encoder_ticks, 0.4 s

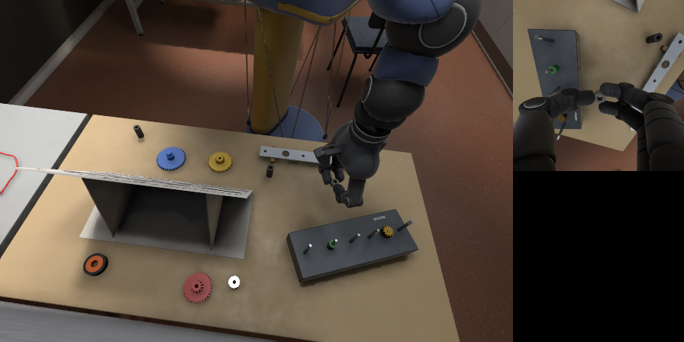R joints -3 121 -29 117 -48 14 -23, 458 -714 975, 0 1 -100, -74 67 1, 5, tips 0 -17 159, 15 11 160, -15 11 159. Torso joints 721. Base. Camera 464 -1059 1472, -29 45 -85, 80 59 4
2020,3427,1712,3382,1497,2213,1790,5,0,-17,159,15,11,160,-15,11,159,721,0,0,2048

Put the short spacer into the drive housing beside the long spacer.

1889,3407,1849,3268,1476,2252,1753,0,0,-14,158,15,9,159,-15,10,158,721,0,0,2048
